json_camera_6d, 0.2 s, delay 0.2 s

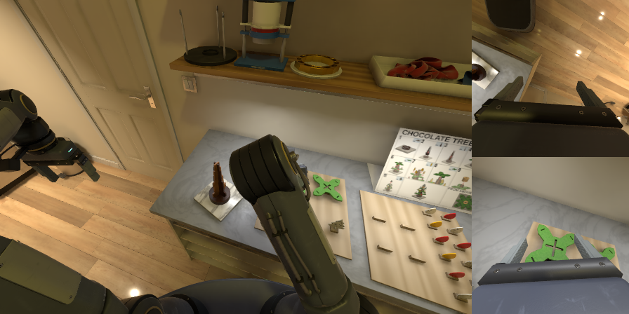R 228 46 792, 19 -15 97, 97 -13 -22, 96. L -473 58 534, 0 70 71, -100 2 -2, 110. Base. Camera 1585, 0 -70 -71
{"right": {"position": [0.228, 0.046, 0.792], "rotation": [-0.163, -0.979, -0.120, 0.967, -0.135, -0.216], "gripper": 0.096}, "left": {"position": [-0.473, 0.058, 0.534], "rotation": [0.025, 0.709, -0.705, -1.000, 0.017, -0.018], "gripper": 0.110}, "base": [0.000, 0.000, 0.000]}

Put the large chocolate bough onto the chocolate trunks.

{"right": {"position": [0.253, 0.055, 0.824], "rotation": [0.127, -0.985, -0.118, 0.961, 0.152, -0.230], "gripper": 0.096}, "left": {"position": [-0.472, 0.058, 0.534], "rotation": [0.025, 0.709, -0.705, -1.000, 0.018, -0.018], "gripper": 0.110}, "base": [0.000, 0.000, 0.000]}
